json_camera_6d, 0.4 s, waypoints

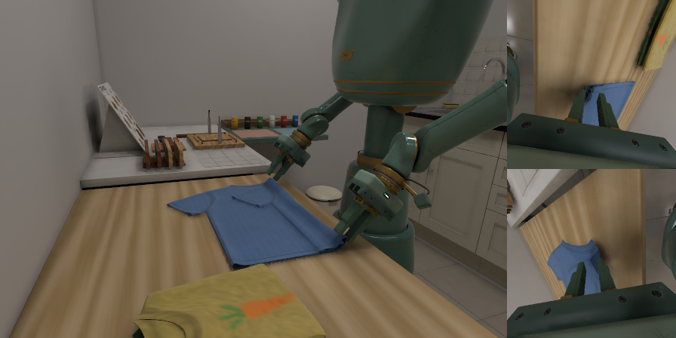R 63 16 1017, -62 78 2, 72 55 42, 22. L 188 129 657, -62 78 2, -71 -56 -42, 22. Base. Camera 347, 2 -96 -29
{"right": {"position": [0.063, 0.016, 1.017], "rotation": [-0.320, -0.278, 0.906, 0.717, 0.554, 0.423], "gripper": 0.022}, "left": {"position": [0.188, 0.129, 0.657], "rotation": [0.322, 0.277, -0.905, -0.712, -0.560, -0.424], "gripper": 0.022}, "base": [0.000, 0.000, 0.000]}

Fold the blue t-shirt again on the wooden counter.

{"right": {"position": [0.073, -0.020, 1.032], "rotation": [-0.320, -0.278, 0.906, 0.734, 0.531, 0.423], "gripper": 0.025}, "left": {"position": [0.210, 0.101, 0.643], "rotation": [0.321, 0.278, -0.906, -0.729, -0.538, -0.423], "gripper": 0.025}, "base": [0.000, 0.000, 0.000]}
